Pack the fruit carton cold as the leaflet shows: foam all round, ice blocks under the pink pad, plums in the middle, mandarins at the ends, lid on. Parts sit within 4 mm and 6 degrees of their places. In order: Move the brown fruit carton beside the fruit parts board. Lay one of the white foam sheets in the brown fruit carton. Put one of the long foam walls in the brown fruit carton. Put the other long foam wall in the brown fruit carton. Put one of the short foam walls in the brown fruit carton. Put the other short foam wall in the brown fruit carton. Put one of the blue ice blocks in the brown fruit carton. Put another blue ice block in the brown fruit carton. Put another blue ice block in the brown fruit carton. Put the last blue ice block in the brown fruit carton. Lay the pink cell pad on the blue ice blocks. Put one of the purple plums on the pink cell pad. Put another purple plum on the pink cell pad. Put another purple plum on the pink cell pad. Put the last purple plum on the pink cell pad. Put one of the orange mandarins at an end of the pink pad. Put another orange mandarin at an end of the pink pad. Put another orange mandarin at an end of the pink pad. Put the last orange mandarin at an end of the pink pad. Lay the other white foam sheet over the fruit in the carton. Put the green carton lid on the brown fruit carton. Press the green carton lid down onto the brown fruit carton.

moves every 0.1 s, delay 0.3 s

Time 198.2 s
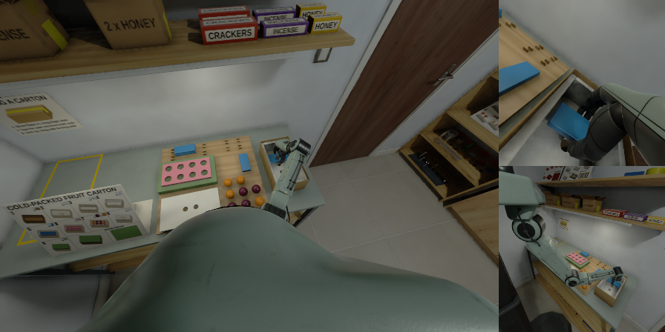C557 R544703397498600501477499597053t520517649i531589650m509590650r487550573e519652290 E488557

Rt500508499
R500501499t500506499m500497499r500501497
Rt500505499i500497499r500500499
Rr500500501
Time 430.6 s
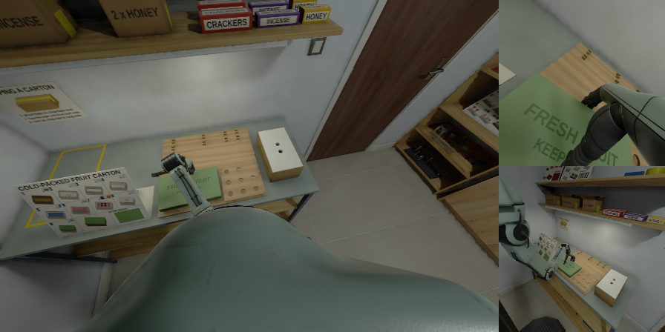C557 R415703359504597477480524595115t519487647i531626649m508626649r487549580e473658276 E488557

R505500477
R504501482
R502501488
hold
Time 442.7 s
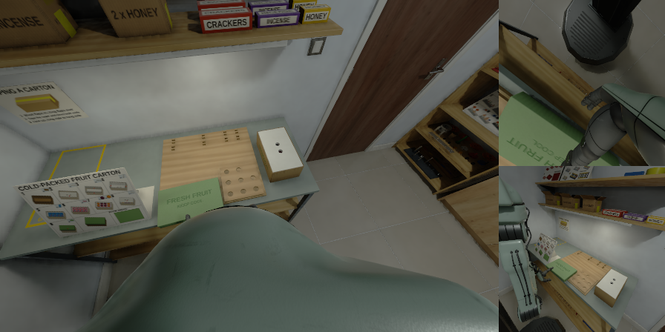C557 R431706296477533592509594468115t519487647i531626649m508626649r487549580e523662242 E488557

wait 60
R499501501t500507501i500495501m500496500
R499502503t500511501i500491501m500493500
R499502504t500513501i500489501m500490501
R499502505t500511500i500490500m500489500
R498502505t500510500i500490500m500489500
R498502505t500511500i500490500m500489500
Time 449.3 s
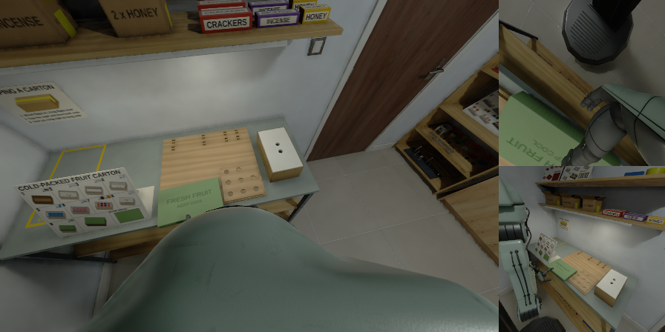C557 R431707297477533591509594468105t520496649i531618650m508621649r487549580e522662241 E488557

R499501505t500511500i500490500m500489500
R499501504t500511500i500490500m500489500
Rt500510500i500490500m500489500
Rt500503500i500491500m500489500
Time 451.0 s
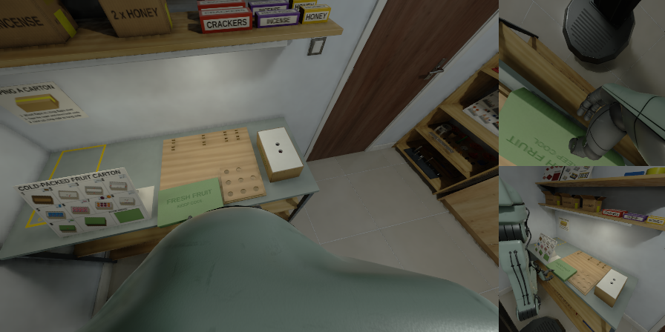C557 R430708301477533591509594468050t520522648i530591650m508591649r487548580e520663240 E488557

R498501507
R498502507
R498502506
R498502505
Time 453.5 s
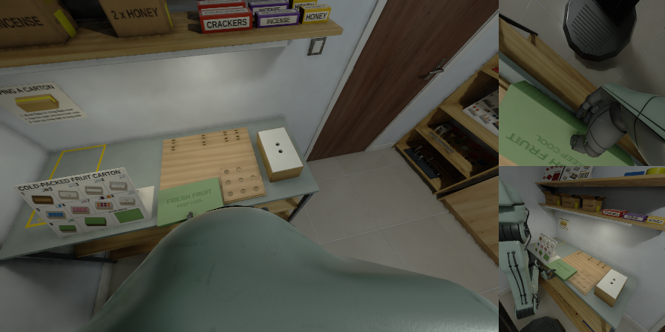C557 R428710307476534591508594468035t520529648i531582650m508583649r487548580e517663239 E488557

Rt501520496i499489498m500493497r500500496
Rt502525493i498487496m499489496
Ri498487496r500500496
Rt502524493i498485496m499488496r500500497
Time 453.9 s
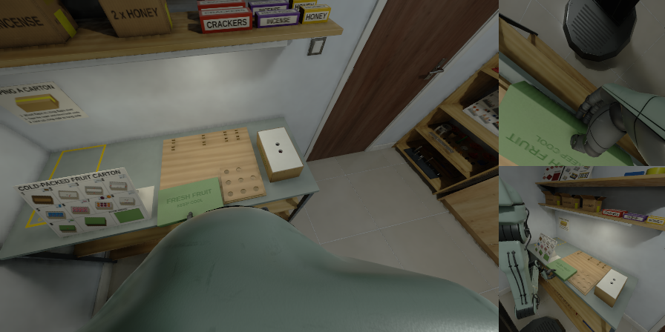C557 R428710307476534591508594468032t520530648i531581650m508582650r487548579e517663239 E488557

Rr500500497
Rr500501497
Rt503525493r500501497
hold
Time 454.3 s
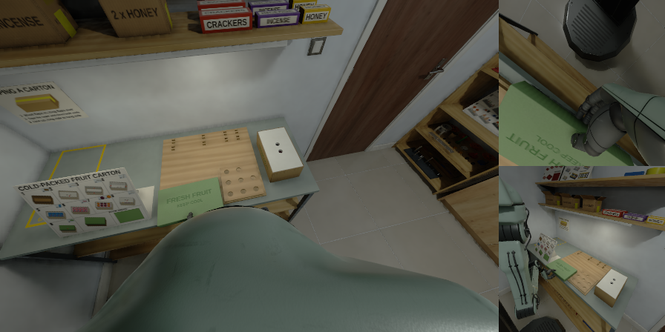C557 R428710307476534591508594468030t519531648i530580650m508580649r487548574e517663239 E488557

R500498500r500501497
R500495500
R500493500
R500492500r500501498
R500492500
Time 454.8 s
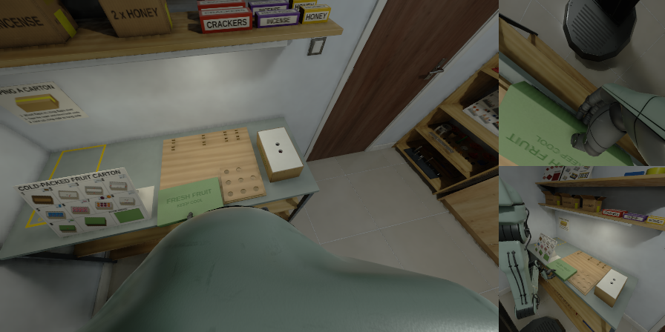C557 R428709307476534591508594468030t519531649i530580650m508580649r487550570e517663239 E488557

R500492500
R500495500
R500498500
hold
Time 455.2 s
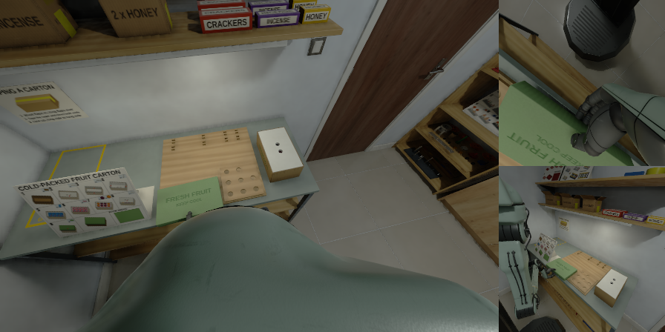C557 R428706306476534591508594467030t519531649i530580650m508580649r487551568e517663239 E488557

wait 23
Rt502525492m500490497r500501500
hold
hold
hold
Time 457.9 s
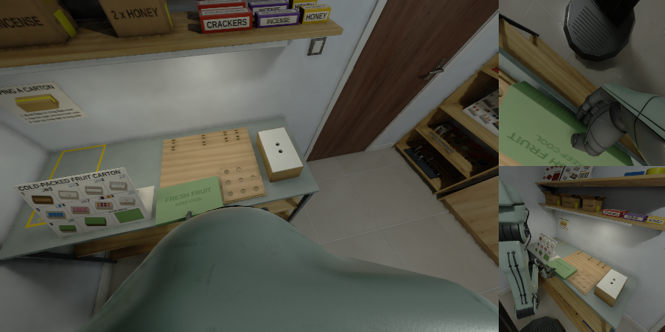C557 R428705306476534591508594467030t519531649i530580650m508580649r487551567e517663239 E488557

hold
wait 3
R501496502501502500500
R503492505501503500500
R504488507501505501500
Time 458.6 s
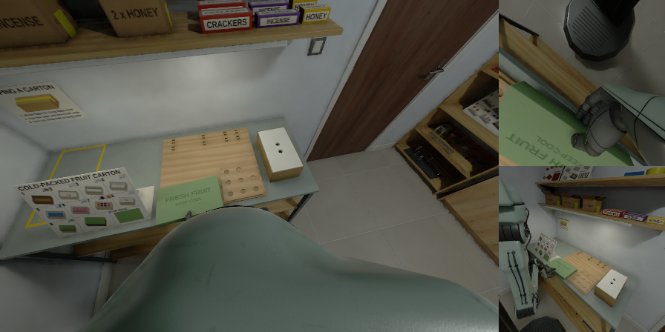C557 R428705306476534591508594467030t519531648i530580650m508580650r487552567e517663239 E488557

R506486509501506501500
R509484513502508500500
R512482515502510500500
R513483517501511501500
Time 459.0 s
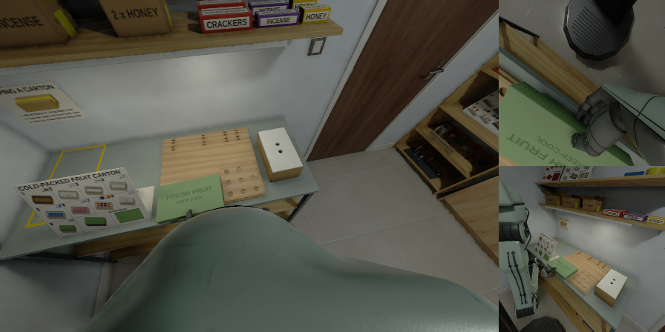C557 R430702308480533592506594468030t519531648i530580650m508580650r487552567e516664239 E488557

R513484519501512501500
R513486521501513500500
R513489521501513499500
R513490522501513500500
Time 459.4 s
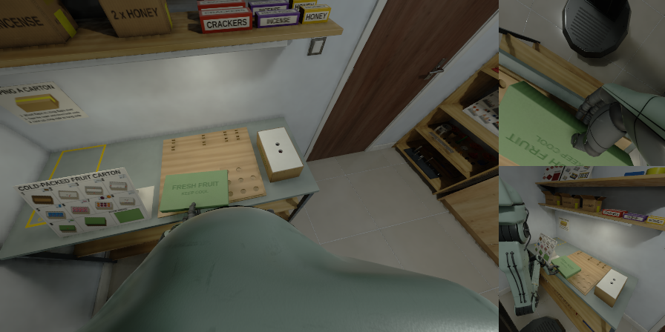C557 R435694315493531595501595469029t519531648i530580650m508580650r487552567e512664239 E488557

R514489522501513500500
R514489522500513500500
R513489522500513500500
R514490522501513500500
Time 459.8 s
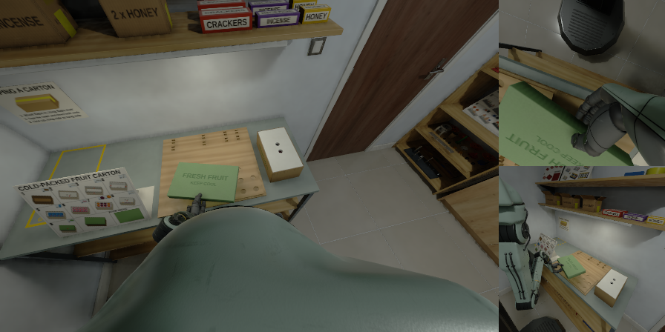C557 R442689324511531595495595470029t519531648i530580650m508580650r487552567e505665241 E488557

R514490523501513499500
R515490523500513499500
R516490523500513500500
R518492525501513500500
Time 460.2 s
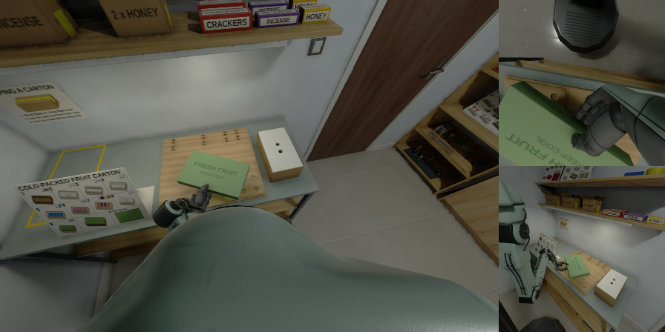C557 R449684334529531591489595471029t519531648i530580650m508580650r487552567e497666245 E488557

R520493526501513500500
R521493526500513500500
R522493526500512500500
R524494526500512500500
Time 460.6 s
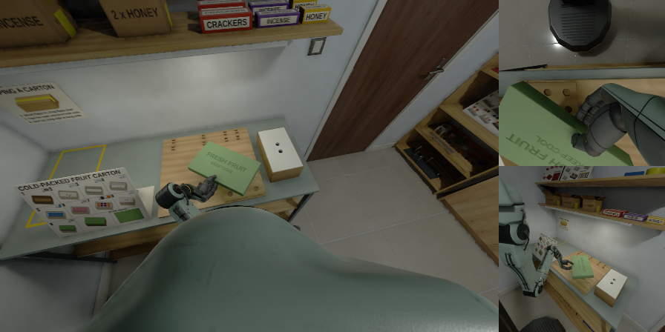C557 R457680345546530583484595474029t519531648i530580650m508580650r487552567e489665253 E488557

R525495526501512500500
R525496526501511500500
R526497526500511500500
R526498526500510500500
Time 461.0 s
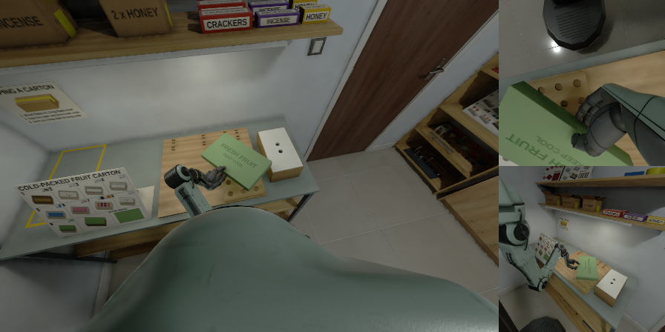C557 R468678356561531573479595477029t519531648i530580650m508580650r487552567e484663262 E488557

R526499525501510500500
R526499524501510500500
R527499523500510500500
R528500523500510500500
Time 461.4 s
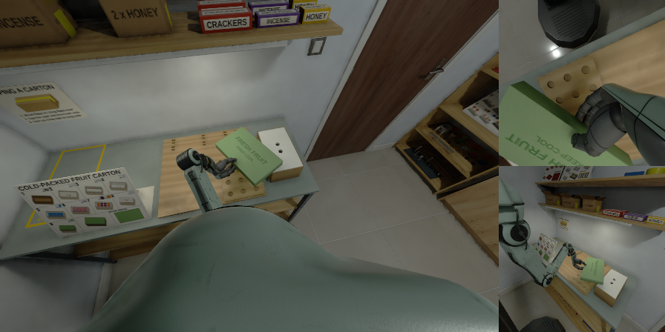C557 R480676368573531561475595481029t519531648i530580650m508580650r487552567e482661272 E488557

R528500524500509500500
R528500524500509500500
R527500524500510500500
R527500524501510500500t504525493
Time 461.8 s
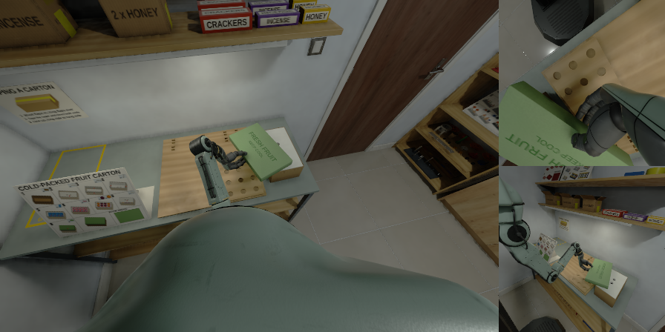C557 R492676378582531549473595486029t519531648i530580650m508580650r487552567e482657283 E488557

R526501523501509500500
R524500522500508500500
R521500520500508500500
R517502516500506500500
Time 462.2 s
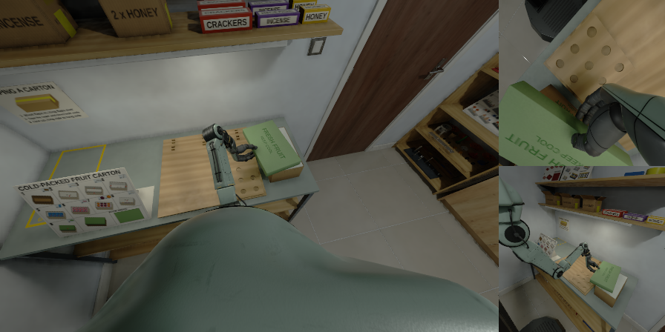C557 R505677388588531535471595490029t519531648i530580650m508580650r487552567e484652295 E488557

R512505512501504501500
R506507506501502501500
R502507502
R500504500
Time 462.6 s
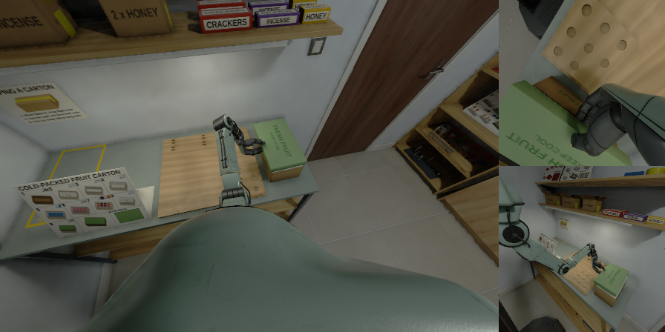C557 R515677396592530524470595493029t520531648i530580650m508580649r487552567e486645305 E488557

R499501500
hold
hold
R500502499500500499500
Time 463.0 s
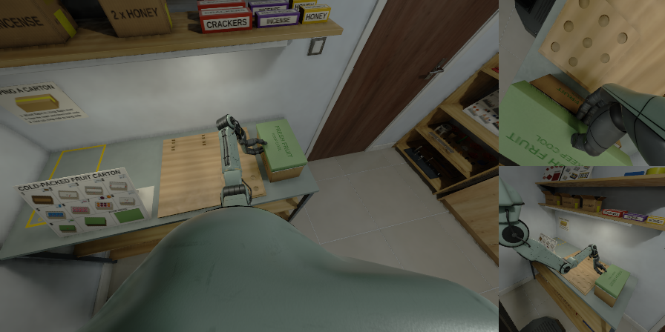C557 R517680398592531522470595495029t520531648i530580650m508580649r487552567e487644307 E488557

R501504498
R501506498500499499500
R500506498
R500506499
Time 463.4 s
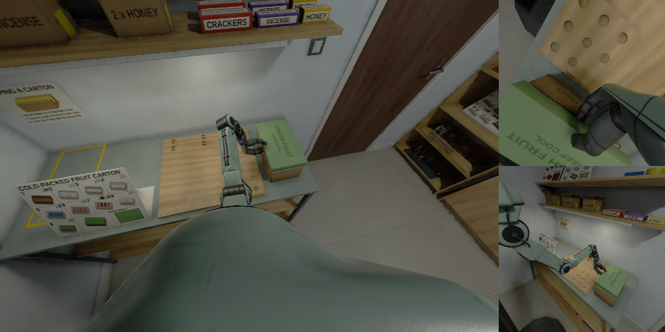C557 R517680398593531522470595495029t520531648i530580650m508580649r487552567e487644307 E488557

R500505499500500499500
hold
hold
hold
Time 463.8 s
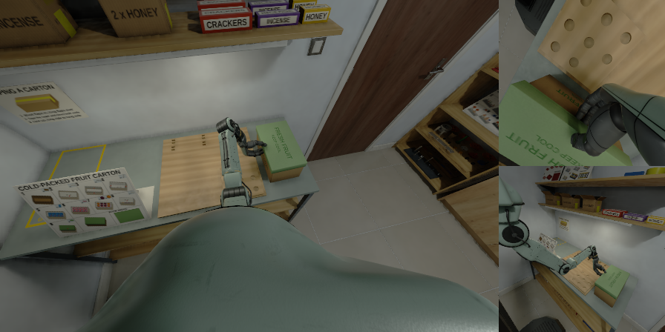C557 R517683397593530523471595495029t520531648i530580650m508580649r487552567e487645306 E488557

R500501501
R500502502
R501502501t502525493
R501502501
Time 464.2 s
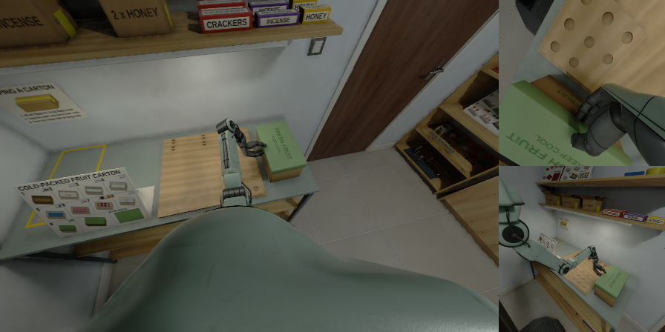C557 R517684397593529523471596494029t520531648i530580650m508580649r487552567e487645305 E488557

hold
hold
hold
R501501500
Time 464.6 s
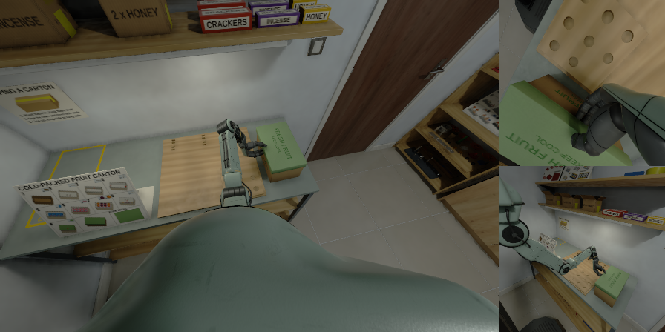C557 R517685398593529523471596494029t519531649i530580650m508580650r487552567e487645306 E488557

R502501500
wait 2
Rt502521494i499488497m500492497
R502500500500500500500t502519495i499489497m500493498
R502500500500500501500t502517495i499490497m500494498
Rt501516496i499491497
R502500500500500501500t501515497i499491498
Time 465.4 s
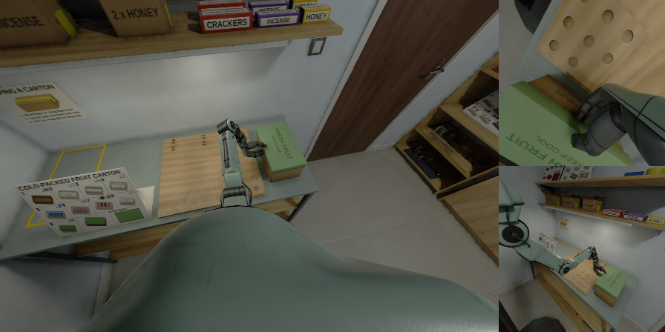C557 R518685398593530523471596494029t519531649i531579650m508580649r487552567e487645306 E488557

R502500500i499492498m499495499
R502500500500500501500t502515497
Rm500496499
Rt502514497
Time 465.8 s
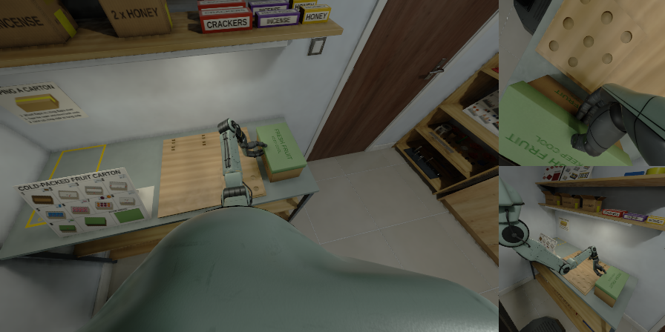C557 R518685398592531523469595494030t519530649i531579650m508580649r487552567e487645306 E488557

hold
hold
R501502500
R501504500500500499500i499493499
R501505500500500498500
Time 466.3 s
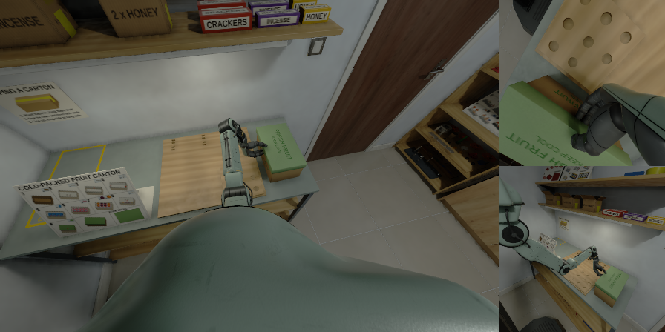C557 R518685398592532523468595494030t519530649i531579650m508580650r487552567e488645306 E488557

R501505500501500498500
R501506500
R502507500
R502506500
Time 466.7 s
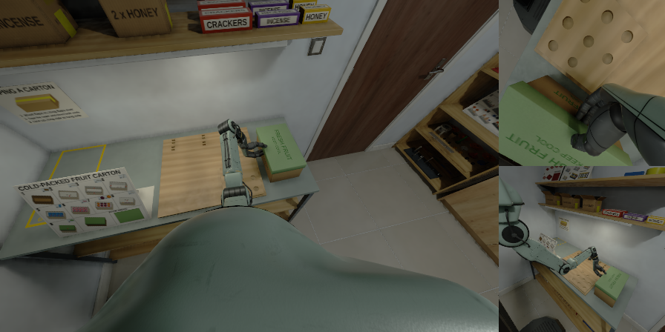C557 R518687398592531523470595494030t519530649i531579650m508580650r487552567e487645306 E488557

R501506500
hold
hold
hold
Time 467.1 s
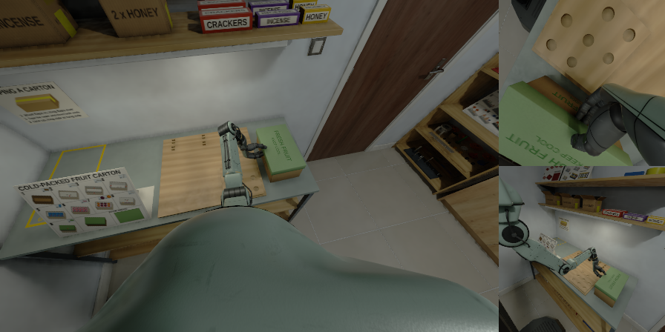C557 R518689398592530523470595495030t519530649i531579650m508580650r487552567e487645306 E488557

R501503500500500499500
R501505500
R501506500
R501506500
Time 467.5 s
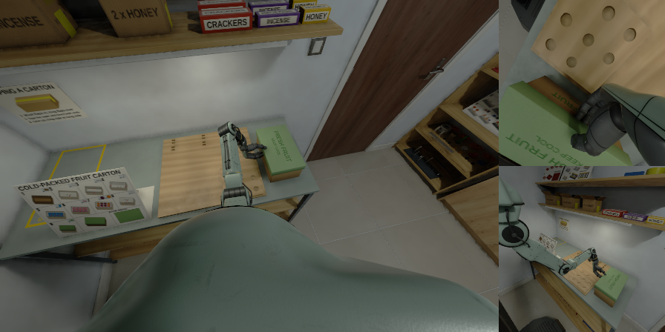C557 R517690398592530523470595495030t519530649i531579650m508580650r487552567e487646305 E488557

R501506500
R500505500
hold
hold
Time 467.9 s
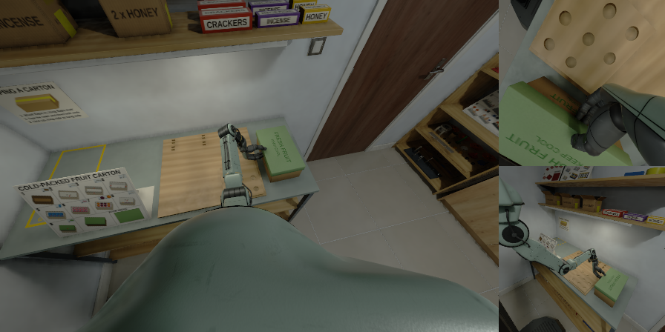C557 R517692398593530523470595495030t519530649i531579650m508580650r487552567e487645306 E488557

Rt502511497i500495498m499498499
Rt501504500i500498500m500499500
Rt499500500i500501500m500501500
Rt499500500
Rt500500499i500502500m500502500
Rm500502500
Rt500498500i500504500m500504500
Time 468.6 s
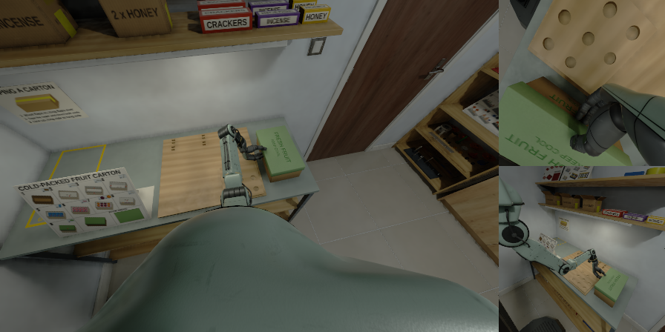C557 R517693398593529523471596495033t519527649i531579650m508580650r487552567e487645306 E488557

Rt500495500i500508500m500506500r500498503
Rt501492500i500510500m500509500r500497507
Rt501492500i500509500m500508500r500497508
Rt501497500r500498507
Rr500500505
